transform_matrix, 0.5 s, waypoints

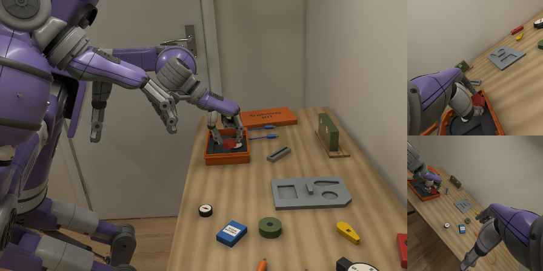R 274 -400 251, 0 0 -100, 100 0 0, 96, tips 15 -12 123, 21 106 124, 4 106 125, -13 107 122. L 495 -124 66, 10 -3 -99, -95 28 -10, 16, tips 15 -24 124, 16 -67 125, 7 -44 63, -10 -43 56. Base. Camera 307 -918 451, 14 90 -41, 97 -20 -11
right matrix: 0.000 1.000 0.000 0.274 1.000 0.000 0.001 -0.400 0.001 0.000 -1.000 0.251; gripper: 0.096; thumb: 0.015 -0.012 0.123; index: 0.021 0.106 0.124; middle: 0.004 0.106 0.125; ring: -0.013 0.107 0.122
left matrix: -0.285 -0.954 0.097 0.495 -0.958 0.284 -0.029 -0.124 0.000 -0.101 -0.995 0.066; gripper: 0.016; thumb: 0.015 -0.024 0.124; index: 0.016 -0.067 0.125; middle: 0.007 -0.044 0.063; ring: -0.010 -0.043 0.056
base: 0.000 0.000 0.000

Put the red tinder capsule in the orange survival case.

right matrix: 0.000 1.000 0.000 0.274 1.000 0.000 0.000 -0.400 0.000 0.000 -1.000 0.251
left matrix: -0.268 -0.958 0.097 0.503 -0.963 0.267 -0.027 -0.110 0.000 -0.101 -0.995 0.042; gripper: 0.001; thumb: 0.016 -0.035 0.122; index: 0.017 -0.056 0.122; middle: 0.006 -0.044 0.063
